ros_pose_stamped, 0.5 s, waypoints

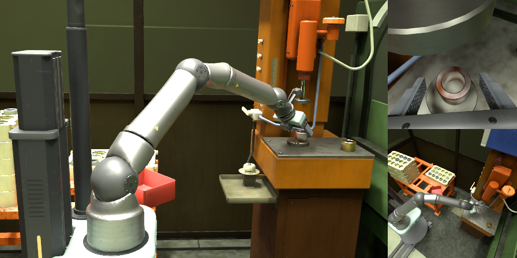R 682 499 283, 61 47 -63, 61 -79 0, 76. Camera 154 -938 642, 8 97 -24, 100 -8 2
pose: {position: {x: 0.6825, y: 0.4987, z: 0.2827}, orientation: {x: -0.855, y: -0.293, z: -0.406, w: 0.137}}
gripper: {position: 0.0756}

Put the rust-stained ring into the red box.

pose: {position: {x: 0.6882, y: 0.5022, z: 0.2751}, orientation: {x: -0.856, y: -0.294, z: -0.402, w: 0.136}}
